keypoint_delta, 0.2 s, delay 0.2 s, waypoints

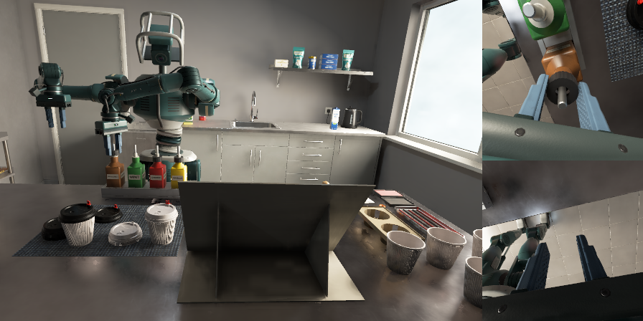R -739 205 1136, 0 100 0, -100 0 -7, 36. L -486 286 1066, 0 100 0, -44 0 -90, 36. Base. Camera 467, 1 27 96, 100 -5 0

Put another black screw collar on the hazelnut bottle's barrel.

R499500500501500498501500498 L500512500516500532484500468 B500500500
